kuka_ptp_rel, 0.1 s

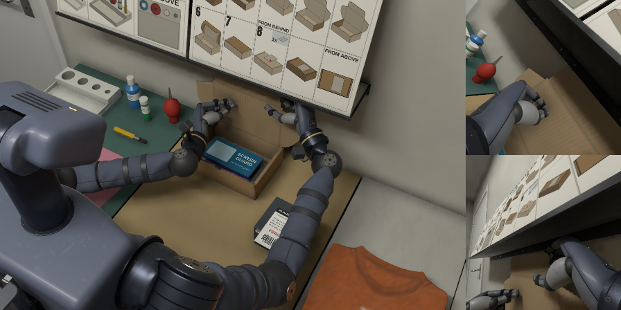R joints 35 12 -8 71 115 -49 -45, 672 -80 246, 19 96 -20, 65 2 76, 22, tips 15 21 125, 15 73 125, 6 43 74, -10 40 66, -21 39 59. L joints 35 15 -58 91 131 64 -8, 667 42 171, 87 -49 0, -49 -87 0, 0, tips 14 -44 124, 17 -52 125, 7 -45 63, -10 -43 56, -22 -42 51. Torso joints 689. Base. Camera -189 -482 1135, 56 34 -76, 50 -87 -2

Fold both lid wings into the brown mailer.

R: PTP_REL {A1 -0.46, A2 0.15, A3 -0.05, A4 0.82, A5 -0.13, A6 0.25, A7 0.37}
R: GRIP(22.3)
